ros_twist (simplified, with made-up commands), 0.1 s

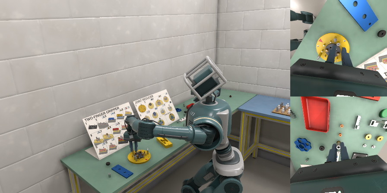R 119 -789 112, -1 -1 -100, -99 16 1, 12. L 490 98 86, 0 0 -100, 100 -1 0, 19. Base. Camera 63 1309 861, 25 -92 -31, -97 -24 -6

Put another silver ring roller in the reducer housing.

right_twist: {linear: {x: 0.102, y: 0.213, z: 0.026}, angular: {x: 0.01, y: 0.02, z: 0.29}}
right_gripper: {position: 0.000}
left_twist: {linear: {x: 0.037, y: 0.072, z: 0.072}, angular: {x: 0.00, y: 0.00, z: 0.00}}
left_gripper: {position: 0.019}
cmd_vel: {linear: {x: 0.000, y: 0.000}, angular: {z: 0.00}}
